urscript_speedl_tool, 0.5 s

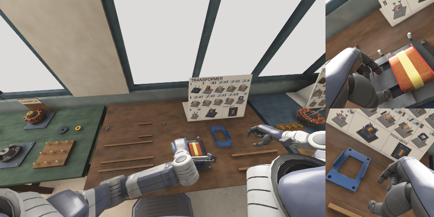R 466 538 248, -19 98 -1, -9 -1 100, 24, tips 15 20 124, 15 74 125, 6 44 74, -10 41 66, -21 39 59. L 108 585 203, 17 98 5, 11 3 -99, 19, tips 16 -25 124, 16 -71 125, 6 -45 62, -10 -43 56, -22 -42 51. Base. Camera 1455, 0 76 65, 100 0 0

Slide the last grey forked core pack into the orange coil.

speedl(in_tool([0.000, 0.000, 0.000, 0.00, 0.00, 0.00]), a=5) # right
rq_move(192) # right
set_thumb([0.000, 0.000, 0.000]) # right
set_index([0.000, 0.000, 0.000]) # right
set_middle([0.000, 0.000, 0.000]) # right
set_ring([0.000, 0.000, 0.000]) # right
set_little([0.000, 0.000, 0.000]) # right
speedl(in_tool([0.006, 0.000, 0.000, 0.00, 0.00, 0.00]), a=5) # left
rq_move(245) # left
set_thumb([0.000, 0.000, 0.000]) # left
set_index([0.000, 0.000, 0.000]) # left
set_middle([0.000, 0.000, 0.000]) # left
set_ring([0.000, 0.000, 0.000]) # left
set_little([0.000, 0.000, 0.000]) # left
set_base([0.000, 0.000, 0.000])
